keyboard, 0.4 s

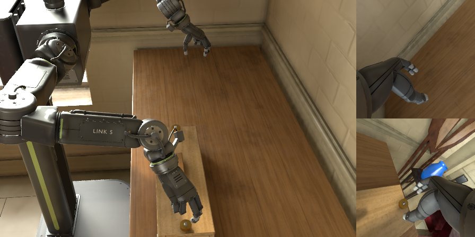R 13 726 576, 0 100 0, 66 0 -75, 60, tips 12 3 105, 20 76 105, 5 76 106, -9 34 55, -18 32 50. L 65 701 1288, 0 100 0, -100 0 5, 60, tips 12 -3 104, 20 -75 106, 6 -76 105, -8 -34 55, -18 -33 50. Base. Camera 893, 0 62 78, 100 0 0

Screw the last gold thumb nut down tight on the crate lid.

R> a25 r40 w27 x1
